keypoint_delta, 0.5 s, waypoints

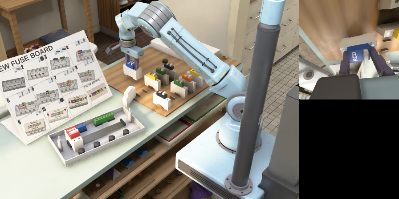R -102 855 1444, 0 100 0, 73 1 -69, 44. Base. Camera 948, -1 59 81, 100 1 0

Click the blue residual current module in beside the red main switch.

R471431430507501490493500503 B500501500
